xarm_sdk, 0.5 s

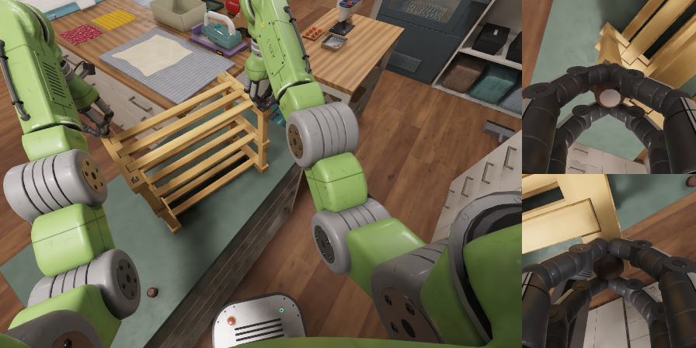R 641 -122 350, 0 0 -100, 23 -97 0, 0, tips 19 -8 145, 18 7 146, -18 4 146, -18 -7 146. L 621 327 348, 0 0 -100, -38 -93 0, 0, tips 19 4 145, 18 -6 145, -18 -6 146, -18 6 146. Base. Camera 105 -12 801, 54 -10 -84, -19 -98 0
right.set_servo_cartesian([640.9, -121.9, 349.9, 179.9, 0.0, 13.5])
right.set_gripper_position(0)
right.move_thumb(18.8, -7.5, 145.1)
right.move_index(18.4, 7.1, 145.6)
right.move_middle(-18.4, 4.4, 146.0)
right.move_ring(-18.4, -7.0, 146.0)
left.set_servo_cartesian([620.6, 326.7, 347.9, 179.9, 0.0, -22.2])
left.set_gripper_position(0)
left.move_thumb(19.1, 3.9, 145.2)
left.move_index(18.4, -6.0, 145.1)
left.move_middle(-18.4, -6.0, 145.6)
left.move_ring(-18.4, 6.1, 145.8)
base.move(0.0, 0.0, 0.0)

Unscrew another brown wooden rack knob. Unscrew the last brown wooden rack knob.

right.set_servo_cartesian([640.3, -122.5, 350.2, 179.9, 0.1, 11.2])
right.move_thumb(18.8, -5.6, 144.1)
right.move_index(18.4, 2.0, 142.6)
right.move_middle(-18.4, -1.6, 142.0)
right.move_ring(-18.4, 0.0, 142.0)
left.set_servo_cartesian([619.7, 325.4, 349.3, 179.8, 0.0, -24.4])
left.move_thumb(18.2, 5.1, 145.4)
left.move_index(18.4, -4.4, 144.3)
left.move_middle(-18.4, -2.3, 143.9)
left.move_ring(-18.4, 2.2, 144.1)
base.move(0.1, 0.1, 0.0)
